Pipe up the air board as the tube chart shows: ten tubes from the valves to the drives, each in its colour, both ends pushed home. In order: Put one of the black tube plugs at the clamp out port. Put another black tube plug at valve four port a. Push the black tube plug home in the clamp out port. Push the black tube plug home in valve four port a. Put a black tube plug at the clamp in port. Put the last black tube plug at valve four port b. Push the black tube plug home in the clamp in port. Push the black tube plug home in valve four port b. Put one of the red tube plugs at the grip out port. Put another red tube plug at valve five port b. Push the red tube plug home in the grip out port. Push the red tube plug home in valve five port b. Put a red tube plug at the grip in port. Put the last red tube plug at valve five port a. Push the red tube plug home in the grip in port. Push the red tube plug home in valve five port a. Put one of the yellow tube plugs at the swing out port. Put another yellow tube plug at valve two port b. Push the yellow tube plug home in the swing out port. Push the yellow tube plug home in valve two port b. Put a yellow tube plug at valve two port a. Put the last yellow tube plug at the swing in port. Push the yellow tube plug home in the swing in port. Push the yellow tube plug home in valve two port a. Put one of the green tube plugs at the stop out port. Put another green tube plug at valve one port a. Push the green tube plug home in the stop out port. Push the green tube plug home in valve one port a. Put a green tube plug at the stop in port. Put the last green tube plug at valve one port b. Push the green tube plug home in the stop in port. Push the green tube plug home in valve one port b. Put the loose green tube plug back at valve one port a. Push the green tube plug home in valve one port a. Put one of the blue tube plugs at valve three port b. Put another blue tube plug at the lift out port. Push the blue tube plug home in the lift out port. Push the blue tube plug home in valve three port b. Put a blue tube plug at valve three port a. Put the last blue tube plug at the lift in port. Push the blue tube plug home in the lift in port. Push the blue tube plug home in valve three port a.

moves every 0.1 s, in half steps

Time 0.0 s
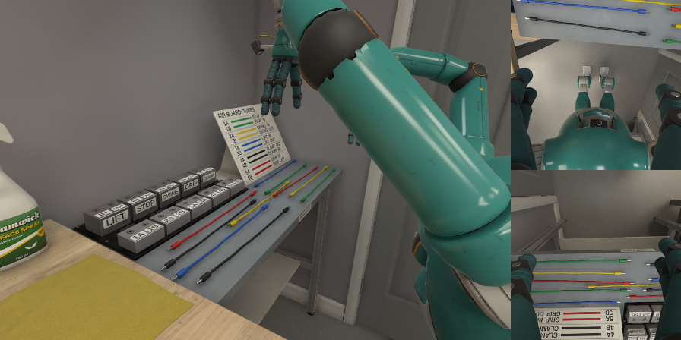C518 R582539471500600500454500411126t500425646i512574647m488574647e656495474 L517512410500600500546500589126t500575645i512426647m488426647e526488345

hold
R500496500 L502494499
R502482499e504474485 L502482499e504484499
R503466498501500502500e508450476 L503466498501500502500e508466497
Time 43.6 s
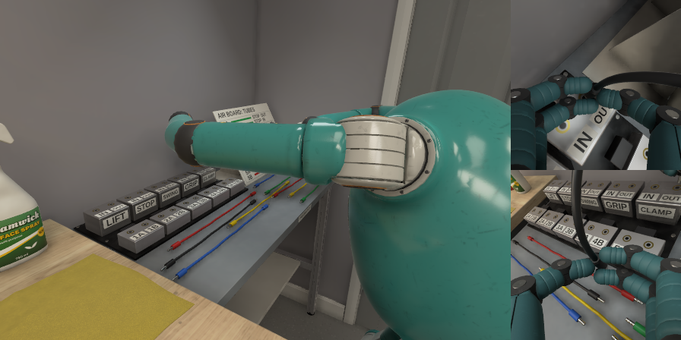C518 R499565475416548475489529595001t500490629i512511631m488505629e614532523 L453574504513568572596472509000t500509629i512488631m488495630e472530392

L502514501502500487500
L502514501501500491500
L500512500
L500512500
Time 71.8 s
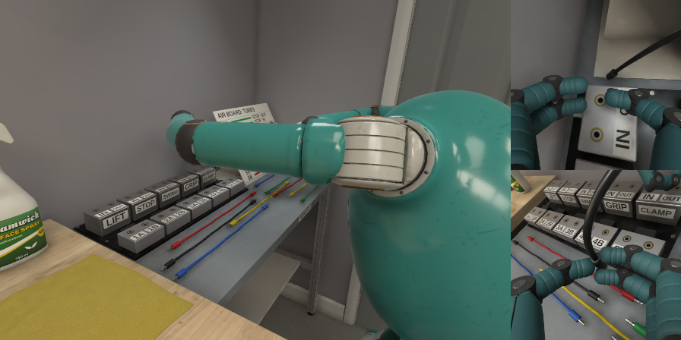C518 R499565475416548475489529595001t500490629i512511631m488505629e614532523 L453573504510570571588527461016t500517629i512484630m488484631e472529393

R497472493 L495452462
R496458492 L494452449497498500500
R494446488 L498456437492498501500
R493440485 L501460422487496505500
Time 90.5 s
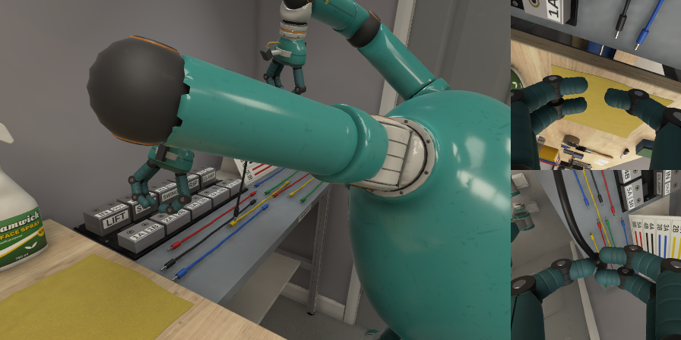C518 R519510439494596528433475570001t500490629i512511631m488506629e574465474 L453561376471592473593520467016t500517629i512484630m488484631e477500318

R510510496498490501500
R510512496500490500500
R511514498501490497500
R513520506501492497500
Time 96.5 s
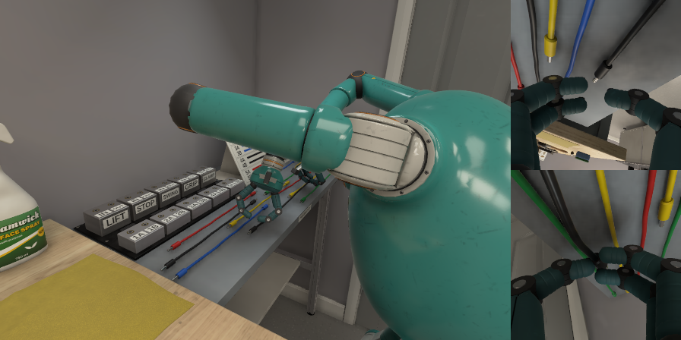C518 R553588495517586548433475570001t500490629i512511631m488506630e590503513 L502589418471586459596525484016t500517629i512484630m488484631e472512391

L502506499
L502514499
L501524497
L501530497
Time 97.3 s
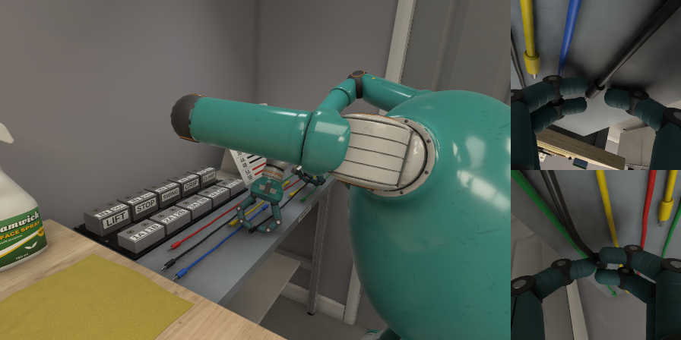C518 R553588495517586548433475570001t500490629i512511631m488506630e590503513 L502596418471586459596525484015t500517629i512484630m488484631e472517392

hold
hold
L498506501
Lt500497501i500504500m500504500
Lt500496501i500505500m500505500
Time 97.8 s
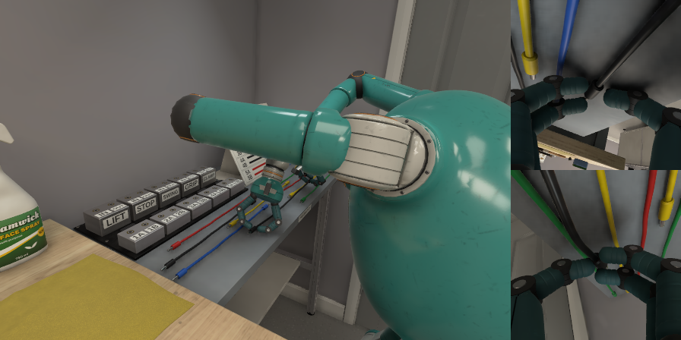C518 R553588495517586548433475570001t500490629i512511631m488506630e589503513 L503596418471586459596524484012t500515629i512486630m488485631e472518392

L497506499501500502500t500496501m500505500
L497506499t500496500i500505500m500499500
Lt500496500i500505500
Lt500499499i500502499m500503499
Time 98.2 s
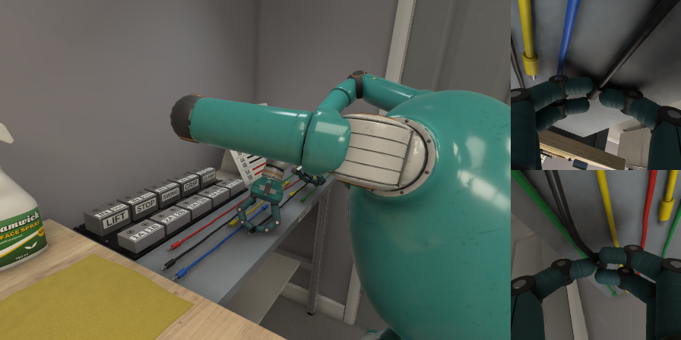C518 R553588495517586548433475570001t500490629i512511631m488506630e589503513 L502596418471587459596524484007t500512630i512489631m488486631e472518391

Lt500493495i500507496m500509496
Lt500488491i500511493m500514493
Lt500486490i500513493m500513493
Lt500485490i500514493
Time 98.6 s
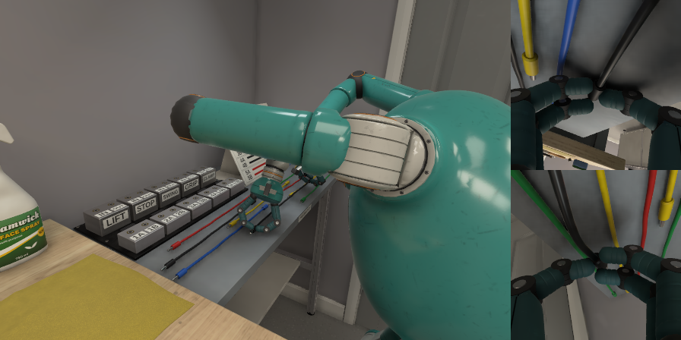C518 R553588495517586548433475570001t500490629i512511631m488506630e590503513 L502596418471587459596524484004t500511629i512490630m488491630e472518391

Lm500511494
Lm500511494
Lt500485489
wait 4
L500498500
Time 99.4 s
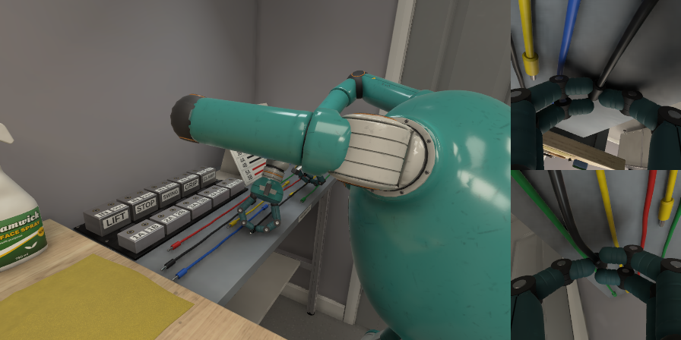C518 R553588495517586548433475570001t500490629i512511631m488506630e590503513 L502596418471586459596525484004t500511629i512490630m488491630e472518392

L500490500
L501476502t500486490i500513493m500510495
L502464503t500489493i500510495m500507497
R500500500 L503458505i500510494
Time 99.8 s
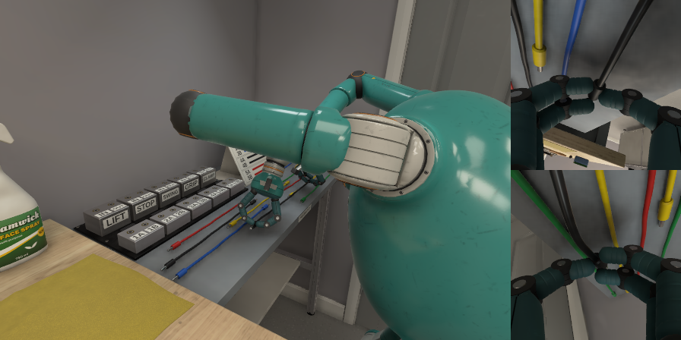C518 R553588495517586548433475570001t500490629i512511631m488506630e590503513 L502592418471586459596525484003t500511629i512490630m488491630e472515391

L503460505e504468500
L502468503t500489492
L501478502
L501490502
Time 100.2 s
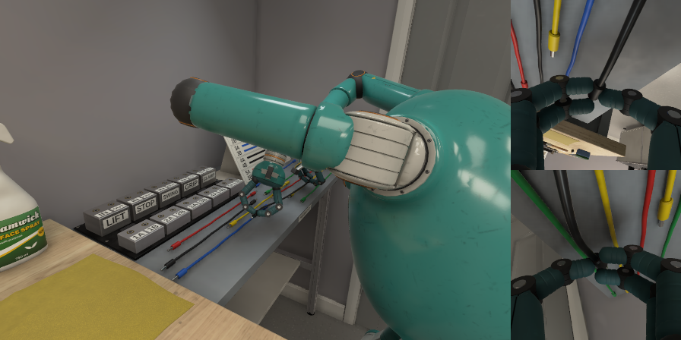C518 R553588495517586548433475570001t500490629i512511631m488506630e590503513 L503585419471586459595525484003t500511629i512490631m488491630e472510391

hold
hold
hold
R497496499500502500500 L500504500
R497494499500506500500 L499508498
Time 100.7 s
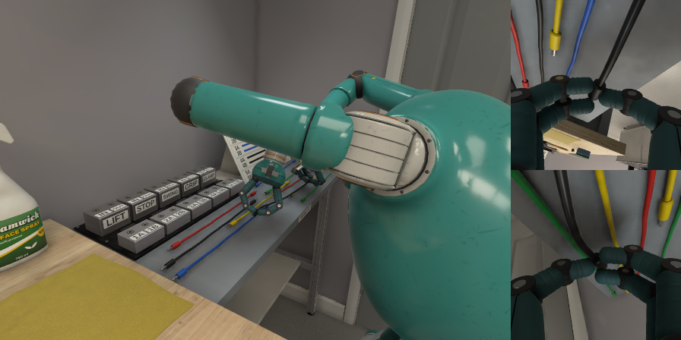C518 R553588495518586547433475570001t500490629i512511631m488506630e589503513 L503585419471586459595525484003t500511629i512490631m488491630e472510391

R494492499500508500500 L499510498
R494492499500508500500 L500508500
R496492500500508500500 L498508501
R497492499500506500500 L497508499
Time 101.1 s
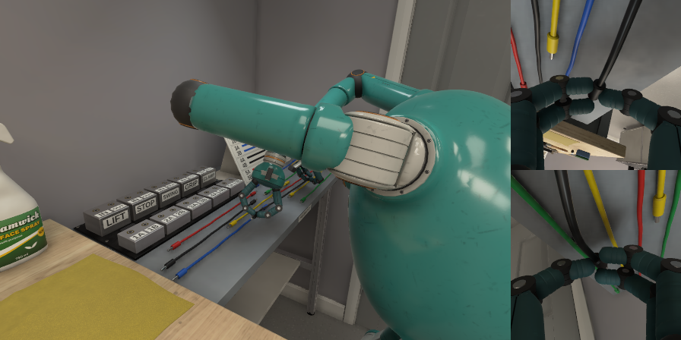C518 R552586495520586546437475574001t500490629i512511631m488506630e589502513 L503586419471586459595525484003t500511629i512490631m488491630e472511391

L499506498
hold
hold
hold
L501508502500498500500i500511494m500506498
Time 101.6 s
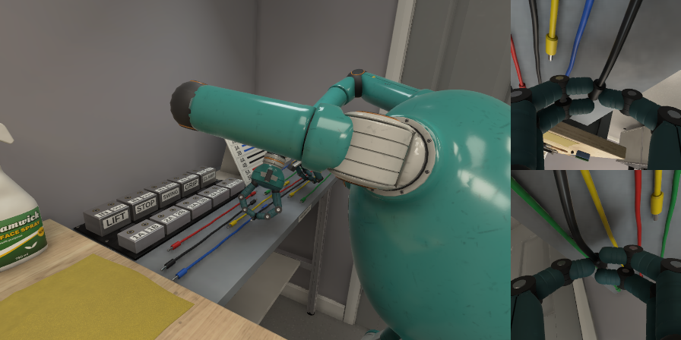C518 R552586495521586546438475575001t500490629i512511631m488506630e588502512 L503587419471586459595525484003t500511629i512490631m488491630e472511391

L501516502500494500500
L500524500500490500500
L500526500500490500500
L500528500500492500500
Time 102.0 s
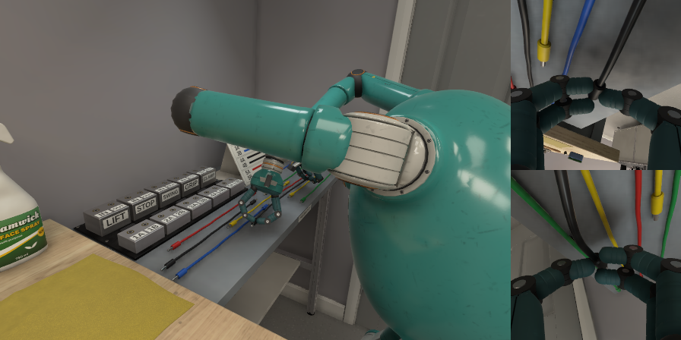C518 R552586495521586546438475575001t500490629i512511631m488506630e588502512 L503592419473586457596525489003t500511629i512490631m488491630e472515392

L500526500500494500500
L500520500502496499500
L502512499
hold
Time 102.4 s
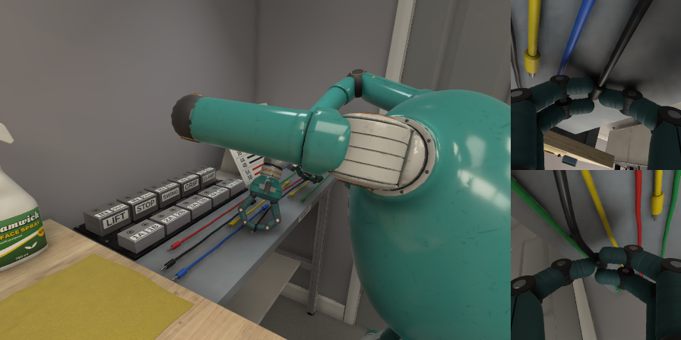C518 R552586495521586546438475575001t500490629i512511631m488506630e588502512 L503596419475587457597524493003t500511629i512490631m488491630e472518392

hold
hold
Lt500494496i500506497m500503499
L498500501t500499500i500501500m500501500
Lt500502500i500499500m500498500
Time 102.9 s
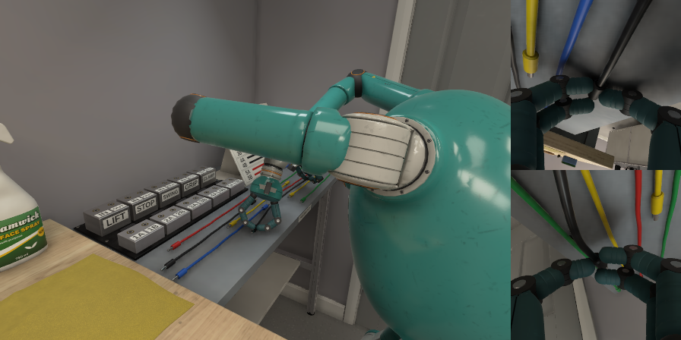C518 R552586495521586546438475575001t500490629i512511631m488506630e588502512 L503596419475587457597524492004t500512629i512490631m488491631e472518392

Lt500503500i500497500m500497500
Lt500504500i500496500m500495500
Lt500506500i500494500m500493500
hold
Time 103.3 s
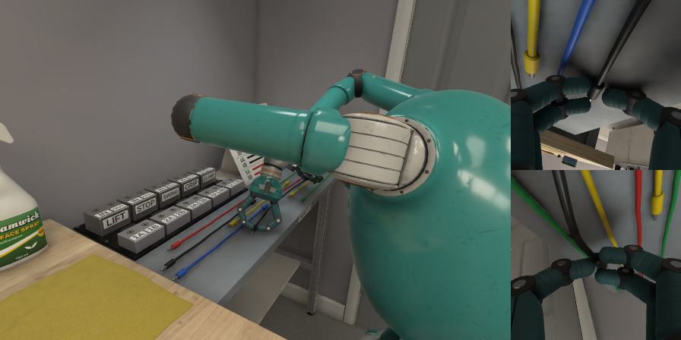C518 R552586495521586546438475575001t500490629i512511631m488506630e588502512 L503596419475587457597524493012t500515629i512486631m488487631e472518392

Lt500505500
hold
Lt500503501
hold
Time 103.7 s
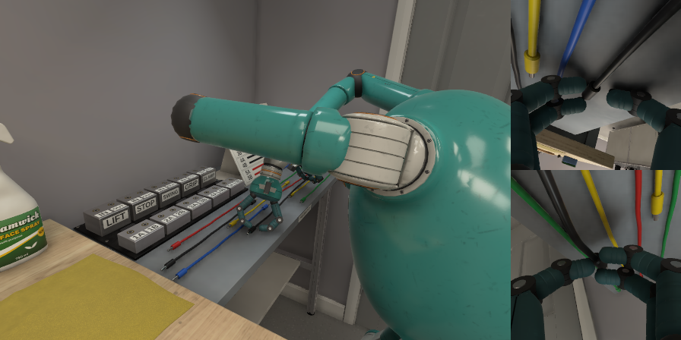C518 R552586495521586546438475575001t500490629i512511631m488506630e588502512 L503596419475587457597524493019t500519629i512483631m488483631e472518392

hold
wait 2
L502500499t500499501i500501500
L502494499
L500488500t500498500i500502499m500501499
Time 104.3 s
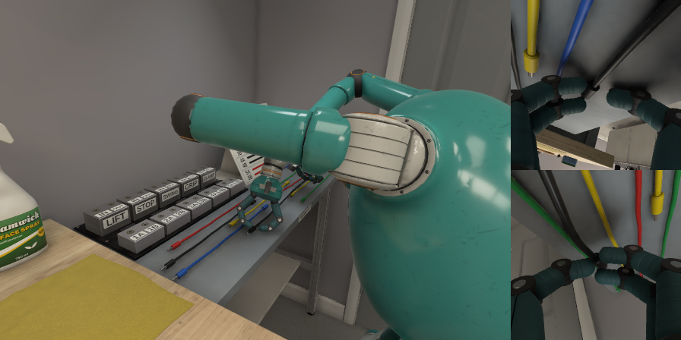C518 R552586495521586546438475575001t500490629i512511631m488506630e588502512 L503596419475587457597524492018t500519629i512483631m488483631e472517392

L498480501t500496499i500503499m500503499
L500476500t500499500i500501500m500501500
L500474500
L500478500i500499500
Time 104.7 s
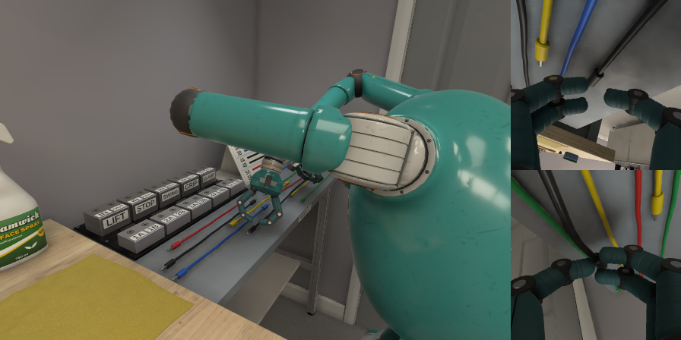C518 R552586495521586546438475575001t500490629i512511631m488506630e588502512 L503591419475587457597524493015t500517629i512485631m488485630e472514391

L500484500
L500492500
L500496500
hold
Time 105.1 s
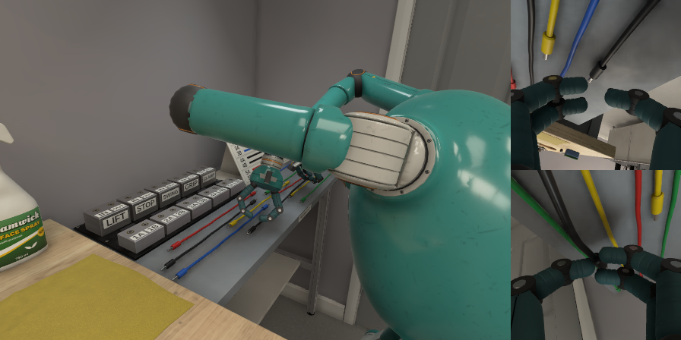C518 R552586495521586546438475575001t500490629i512511631m488506630e588502512 L503588419475587457597524492016t500517630i512484630m488485630e472513391

hold
hold
L499508498
L496514498
L495522496498502501500
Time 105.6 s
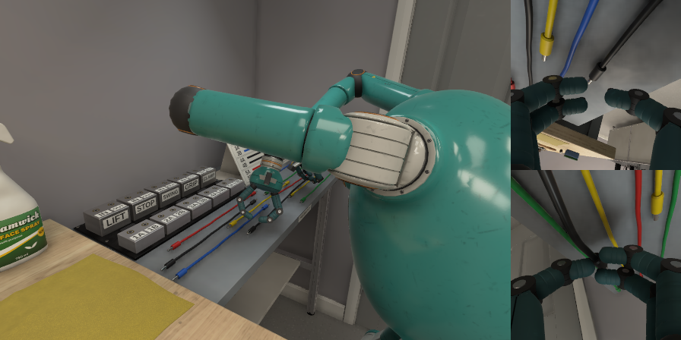C518 R552586495521586546438475575001t500490629i512511631m488506630e588502512 L503590418475587457597524492016t500517630i512484630m488485630e472514390

L495528496498504501500
L495528496500504500500
L496524498
L499516498
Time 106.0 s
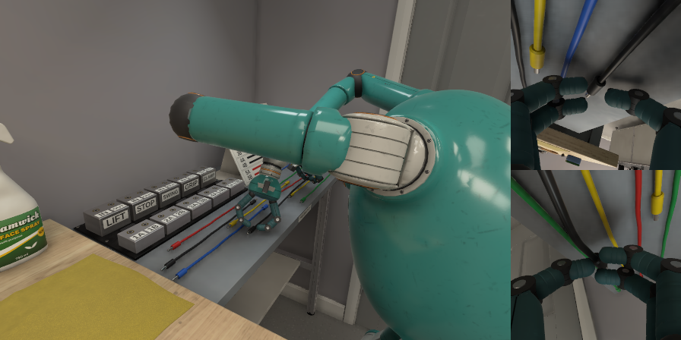C518 R552586495521586546438475575001t500490629i512511631m488506630e588502512 L502596418474586457596525490016t500517630i512484630m488485630e471517391

L500508500
hold
hold
L498506501
Lt500496501i500504500m500504500
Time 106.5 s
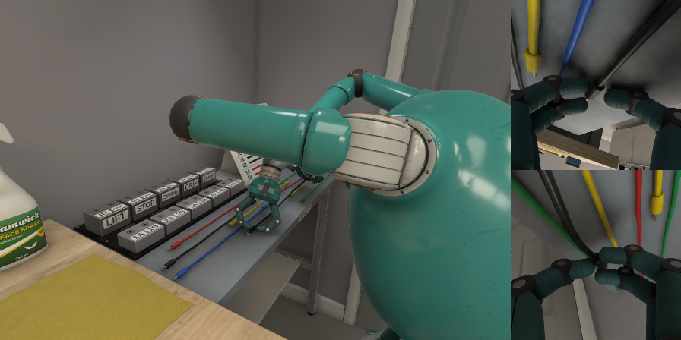C518 R552586495521586546438475575001t500490629i512511631m488506630e588502512 L502596418474586457597524490015t500516629i512484630m488485630e471518391

Lt500495501i500505500m500505500
R498500501 L498506501
Lt500496500i500505500m500498500
Lt500501500i500505500
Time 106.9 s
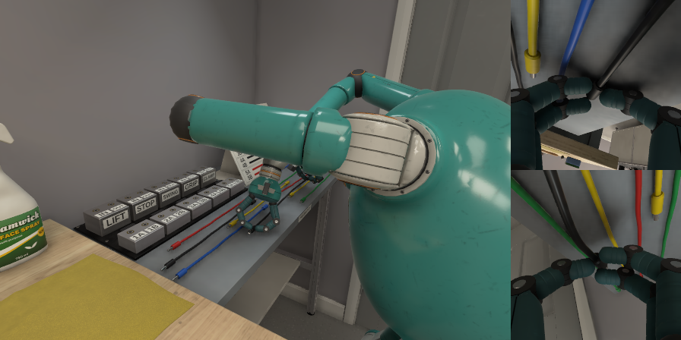C518 R552586495521586546438475575001t500490629i512511631m488506630e588502512 L502596418474587457597524490007t500512629i512489630m488487631e471518391

Lt500499499i500502499m500503499
Lt500492495i500507496m500510496
Lt500486491i500511494m500514493
Lt500486490i500512493m500512493
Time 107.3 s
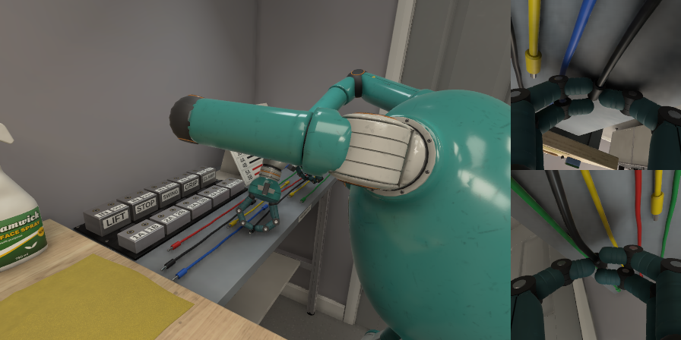C518 R552586495521586546438475575001t500490629i512511631m488506630e588502512 L502596418474587457596524490004t500511629i512489630m488492629e471518391

Lt500485490i500514493m500512494
hold
Lm500510495
Lt500485489
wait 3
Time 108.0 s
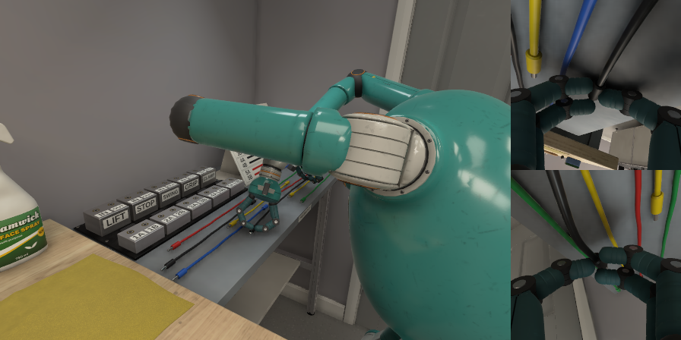C518 R552586495521586546438475575001t500490629i512511631m488506630e588502512 L502596418474586457596525490003t500511629i512490630m488492629e471518391

hold
L500498500
L500490500
L501476502t500486490i500513493m500508496
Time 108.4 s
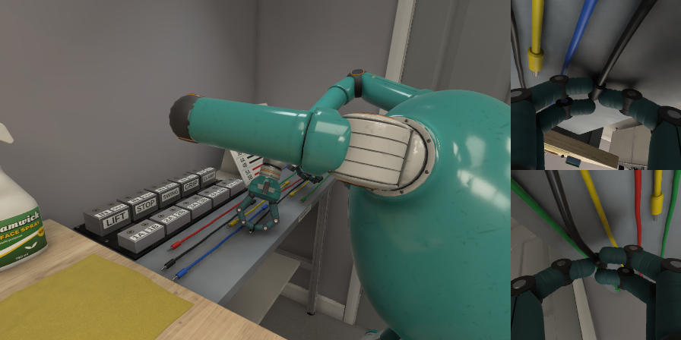C518 R552586495521586546438475575001t500490629i512511631m488506630e588502512 L502595418474586457596525490003t500511629i512490630m488493629e471518391

L502464503t500489492i500510494m500506497e503472501
L503458505
L503460505
L502468503m500505498
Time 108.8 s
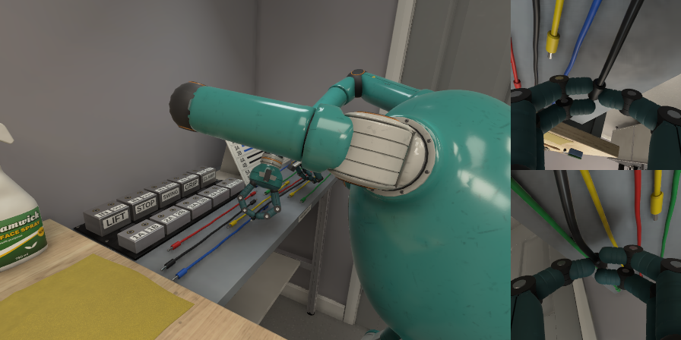C518 R552586495521586546438475575001t500490629i512511631m488506630e589502512 L502587419474586457596525490003t500511629i512490630m488493629e472512390

L501478502
L501490502
hold
L500500500
hold
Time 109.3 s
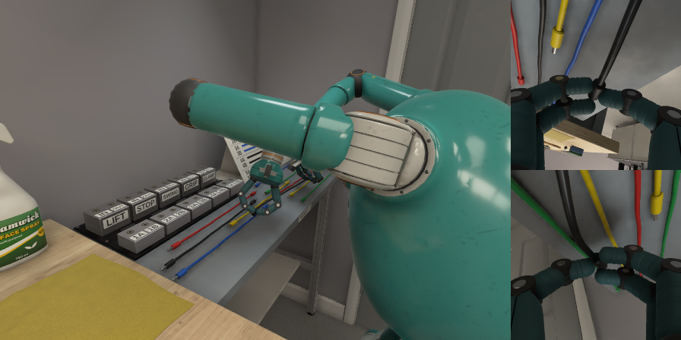C518 R552586495521586546438475575001t500490629i512511631m488506630e588502512 L502585419474586457596525490003t500511629i512490630m488492629e472510390

R500500500498502501500 L498498501
R494498499498504504500 L493494511506500499500
R486494497496508509500 L484490527514500496500
R476490491493514519500 L470480547525500491500
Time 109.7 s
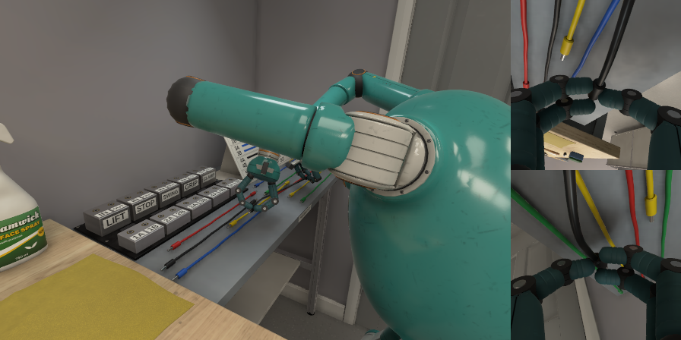C518 R550585494519588543443474578001t500490629i512511631m488506630e589502513 L500583423475590463597523492003t500511629i512490630m488492629e471509388

R467486488488520526500 L460472565536500487500
R457482484485526533500 L448464584547498485500
R452480483484528538500 L441460595552498484500e485488446
R450478480483530541500 L437460600555500482500t500487490i500512493m500506497e487494449
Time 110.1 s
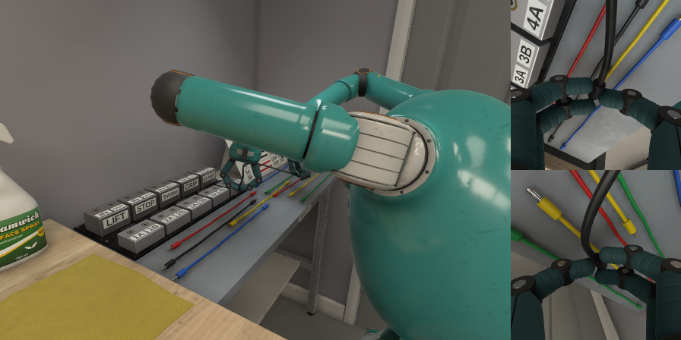C518 R541582491505594533463471588001t500490629i512511631m488506630e593501515 L490576440485598491599515499003t500511629i512490630m488492629e468507378

R448478481481532542500 L437462600556500484500t500486489i500513492m500508496
R448478481481532542500 L437468600556500484500t500484488i500514491m500509496
R448478481481530542500 L437476603557500481500
R450480480483530541500t500512492i500480484e513502506 L435484604557498481500t500483488i500515491m500510496
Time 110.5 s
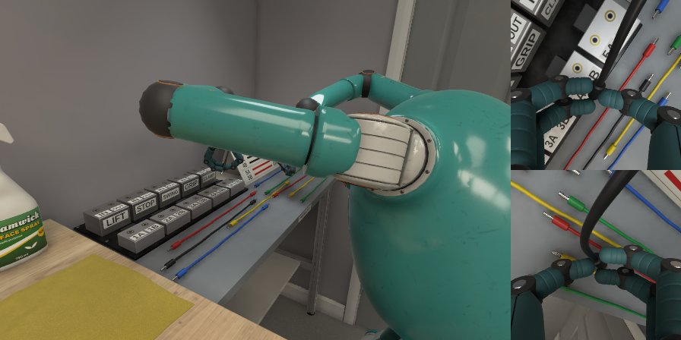C518 R528576486478595521498478598001t500490629i512511631m488506630e598502517 L475569465499593536600500503003t500511629i512490630m488492630e466511371

R450480480483532541500t500511493i500481485 L434492607558498483500
R449480478481532542500 L435496608558500483500
R447478479483530544500t500511492 L437498607556500484500
R449480478483530541500 L441504602553498483500
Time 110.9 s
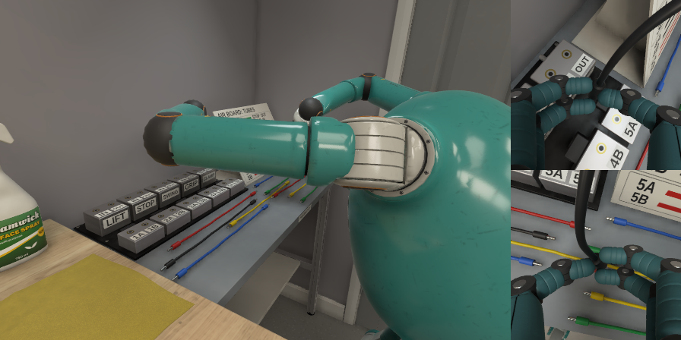C518 R516571482454587517526494596001t500490630i512511631m488506630e599505518 L461567489509571570599487501002t500510630i512489631m488492630e465524373

R447480476481532542500 L446510595550498485500
R447482476481532542500 L455518575540498489500
R450482480483530541500i500480484e476530496 L470524554530498491500
R455482481485526537500 L484524531517500494500
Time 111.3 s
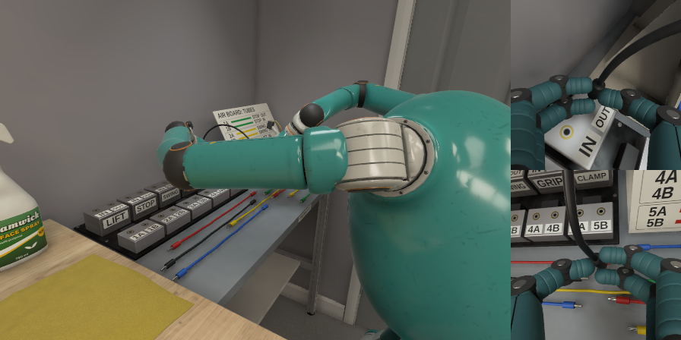C518 R504567477435573520546517587001t500490630i512511631m488506630e595511517 L452570503513550586598479497002t500510630i512489631m488492630e469539382

R463486483487522532500 L494522513508500497500
R474490488490518522500 Lt500487490i500514492m500507497
R483494492494512513500 Lt500488491i500512493m500506498
R491496496497504507500
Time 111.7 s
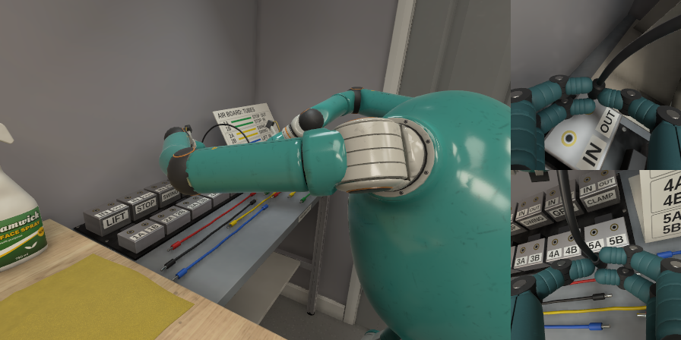C518 R499565475428565524552528580001t500490630i512511631m488506630e590517516 L452572504513548587598479497002t500510630i512489631m488492630e471543384

R497500499499500503500 L501502502500498500500
hold
hold
L502504499497500502500
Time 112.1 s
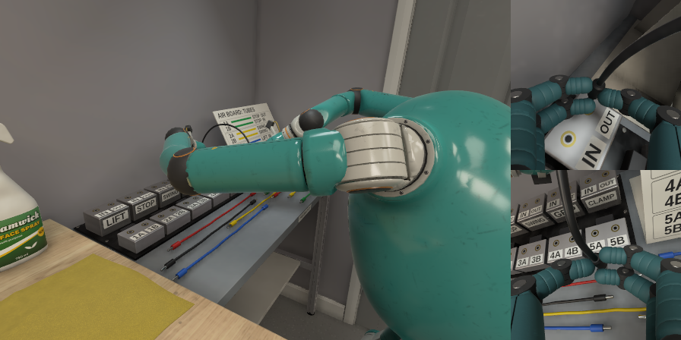C518 R499565475427564524552529580001t500490630i512511631m488506630e590517516 L452572504512548587598479498002t500510630i512489631m488492630e471543384

L503510501489500505500
L504516502484500508500
L505520504482500509500
L504520502485500507500
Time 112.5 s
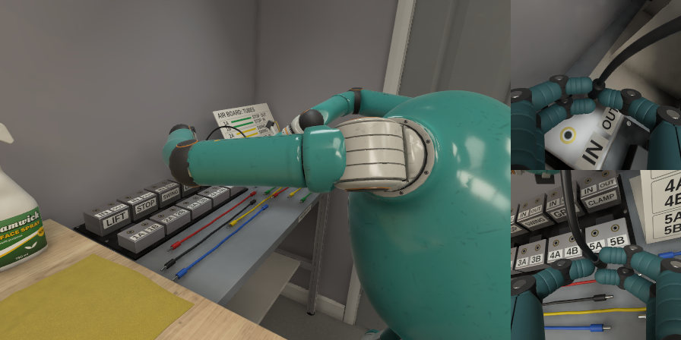C518 R499565475427564524552529580001t500490630i512511631m488506630e590517516 L452576505510557581599484499002t500510630i512489631m488492630e471539387

L501514502492500503500
L499510498
L499510498
L499510498
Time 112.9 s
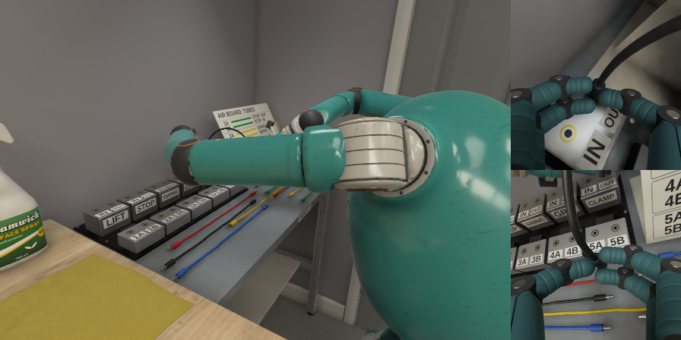C518 R499565475427564524552529580001t500490630i512511631m488506630e590517516 L452578505509560580599485500002t500510630i512489631m488493630e471539388

L499508498
L497510499t500486489i500514492m500507497
L497510499t500487490i500513492m500506497
L496512498498500501500t500485488i500514491m500507496
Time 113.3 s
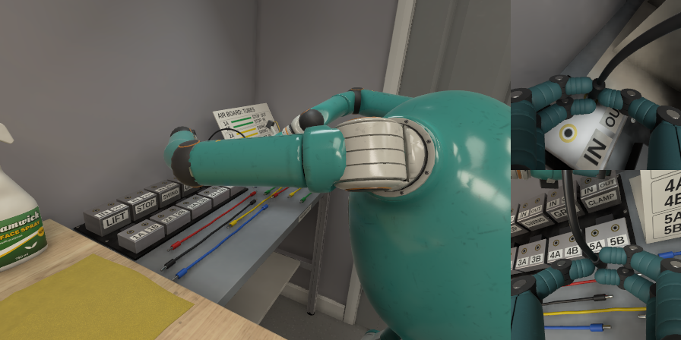C518 R499565475427564524552529580001t500490630i512511631m488506630e590517516 L452579504509560580599485500002t500510630i512489631m488493630e472540388

Lt500484487i500516490m500508496
Lm500508496
Lt500484487
L496508498t500484487m500504499
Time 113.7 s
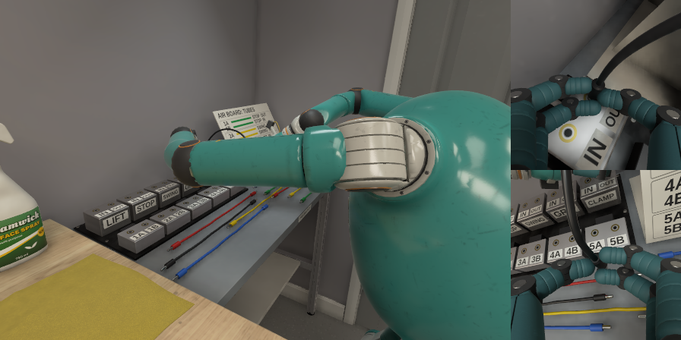C518 R499565475427564524552529580001t500490630i512511631m488506630e590517516 L453580504509560579599485500000t500510629i512489631m488499628e472540388

Lm500501501
hold
L496510498i500517489m500499501
L496512498
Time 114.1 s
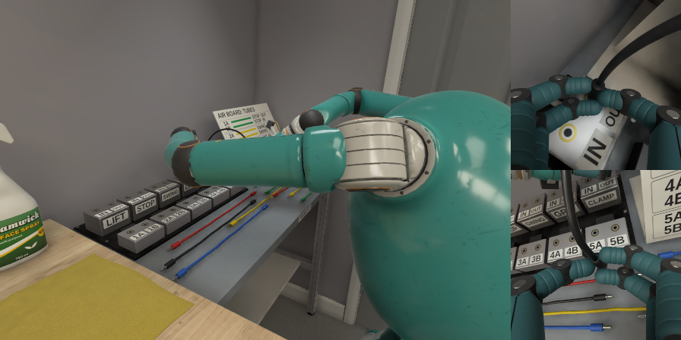C518 R499565475427564524552529580001t500490630i512511631m488506630e590517516 L453580504509560580599485500000t500510629i512489631m488499628e472540388

hold
L496514498
hold
hold
L496510498t500491494i500510495
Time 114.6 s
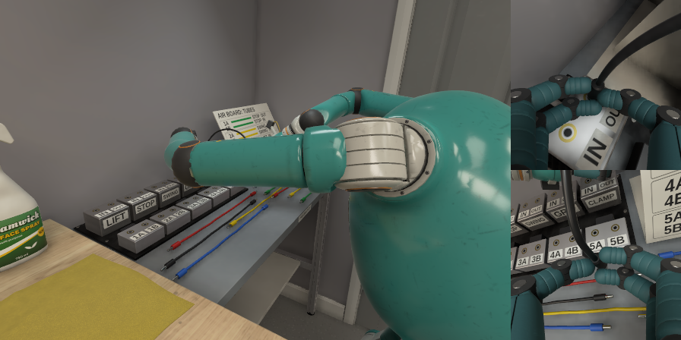C518 R499565475427564524552529580001t500490630i512511631m488506630e590517516 L453580504509560580599485500000t500510629i512489631m488499628e472540388

L497506499t500501500i500501500m500499500
L497506499498502501500t500502500i500499500m500498500
L497502499499506506500t500503500i500497500m500497500
L498496501495516519500t500503500i500496500m500495501
